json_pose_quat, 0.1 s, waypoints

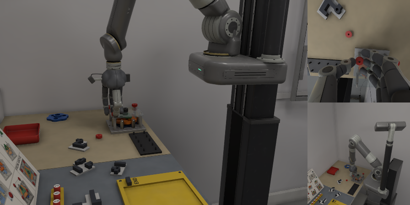R 464 -81 96, 0 -1 -100, 16 -99 1, 20, tips 0 -20 174, 30 15 176, 0 23 178, -30 15 176. Base. Camera 500 1081 467, -16 -95 -28, -99 16 2
{"arm": {"position": [0.464, -0.081, 0.096], "rotation": [0.003, 0.997, 0.081, 0.000], "gripper": 0.020, "thumb": [0.000, -0.020, 0.174], "index": [0.030, 0.015, 0.176], "middle": [0.000, 0.023, 0.178], "ring": [-0.030, 0.015, 0.176]}, "base": [0.000, 0.000, 0.000]}

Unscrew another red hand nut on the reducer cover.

{"arm": {"position": [0.463, -0.083, 0.096], "rotation": [-0.001, 0.904, 0.427, -0.001], "gripper": 0.005, "thumb": [0.000, -0.011, 0.171], "index": [0.030, 0.016, 0.176], "middle": [0.000, 0.013, 0.175], "ring": [-0.030, 0.014, 0.176]}}
